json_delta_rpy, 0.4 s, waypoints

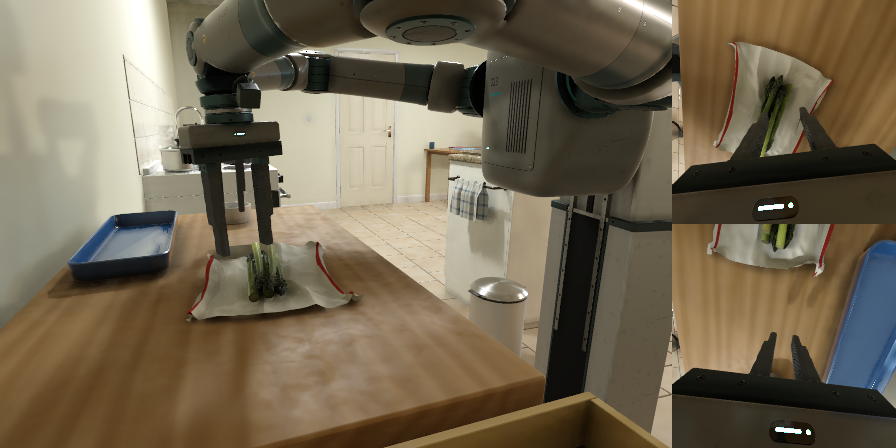R 673 -103 70, 0 0 -100, 98 20 0, 28. L 614 176 73, -5 0 -100, 83 56 -4, 58. Base. Camera 539 742 235, -10 -96 -24, -99 11 -2

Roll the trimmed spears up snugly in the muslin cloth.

{"right": {"position": {"x": -0.1, "y": -0.4, "z": -0.2}, "rotation": {"roll": -0.1, "pitch": 0.0, "yaw": 0.0}}, "left": {"position": {"x": -13.5, "y": -26.9, "z": -6.4}, "rotation": {"roll": -0.2, "pitch": -1.1, "yaw": -13.4}, "grip": 0.50}}
